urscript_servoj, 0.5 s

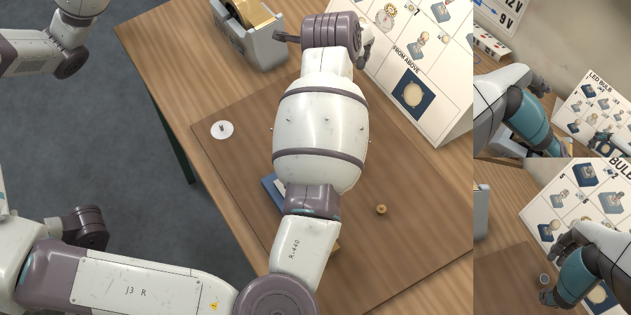R joints 110 37 -67 98 65 -70 22, 832 -44 70, 0 0 -100, 81 59 0, 56, tips 21 20 153, 33 96 154, 9 96 154. L joints 56 34 11 138 45 -84 91, 680 257 223, 50 -77 -40, -81 -58 10, 119, tips 21 13 152, 30 -130 154, 6 -130 154. Torso joints 279. Camera 460 -693 957, 9 53 -84, 92 -37 -14
servoj([1.9235, 0.6420, -1.1728, 1.7130, 1.1432, -1.2215, 0.3831]) # right
rq_move(135) # right
set_thumb([0.021, 0.020, 0.153]) # right
set_index([0.033, 0.096, 0.154]) # right
set_middle([0.009, 0.096, 0.154]) # right
servoj([0.9784, 0.5984, 0.1846, 2.4004, 0.7925, -1.4673, 1.5824]) # left
rq_move(0) # left
set_thumb([0.021, 0.013, 0.152]) # left
set_index([0.030, -0.130, 0.154]) # left
set_middle([0.006, -0.130, 0.154]) # left
set_torso([0.279])

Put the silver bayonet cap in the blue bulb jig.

servoj([1.9158, 0.6436, -1.1635, 1.6909, 1.2078, -1.1974, 0.2549]) # right
rq_move(156) # right
set_thumb([0.022, 0.025, 0.153]) # right
set_index([0.033, 0.091, 0.154]) # right
set_middle([0.009, 0.091, 0.154]) # right
